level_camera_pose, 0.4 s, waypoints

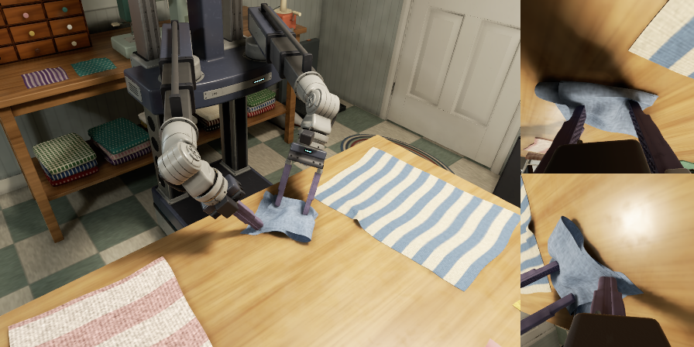R -5 597 624, 58 80 19, -76 61 -24, 0. L 77 595 681, -28 79 -55, 95 13 -29, 55. Camera 1417, 0 60 80, 100 -1 0
R499649406558580519424561476000 L519649420472579445595513471055

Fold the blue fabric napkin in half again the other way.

R498650405557580519424560476000 L519649420472579446595514471055
